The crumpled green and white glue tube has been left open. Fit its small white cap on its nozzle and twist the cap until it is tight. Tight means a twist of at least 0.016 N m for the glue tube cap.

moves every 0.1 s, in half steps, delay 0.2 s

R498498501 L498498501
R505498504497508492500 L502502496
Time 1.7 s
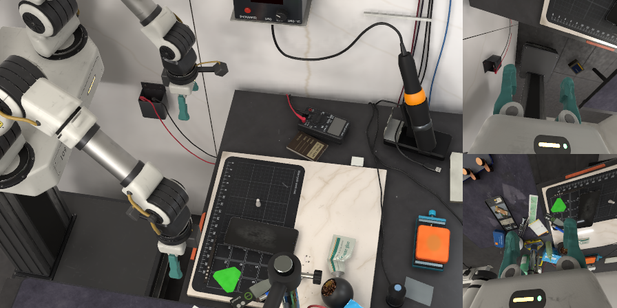C555 R452817406500600500521500598072e393727442 L452823506500600500479500402072e399720535

R520498508493522483493 L508510490500500500495
R535496513489538469500 L514518486
R547496517484554458494 L522524478499500498497
R554494520486560449500 L526528473
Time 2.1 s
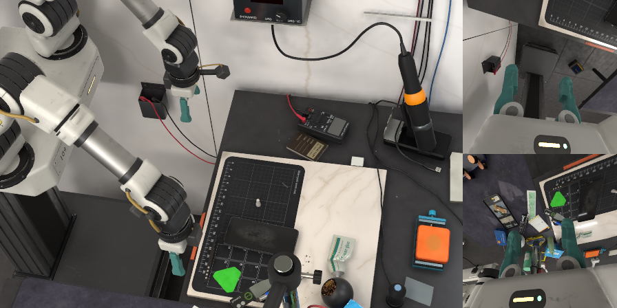C555 R457817407511599495535501594065e392726444 L454825504500600500479500402067e402721533

R557494520491560446495 L525528472499500498497
R559492521497560442500 L525528472
R560492522502558438495 L526528471498500497497
R560492522509556437500 L526528471
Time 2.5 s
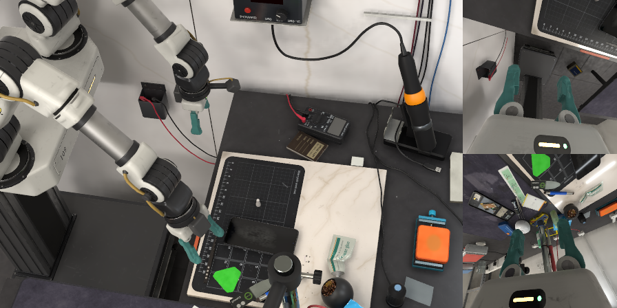C555 R469816411541589478569486571054e391724452 L459831498500600500479500402061e409726528

R561492524516554437494 L526528473499500498497
R561492524523550437500 L526528473501500497500
R564492525527548436494 L525528472501500497497
R561494524534546439500 L525528472498500497500
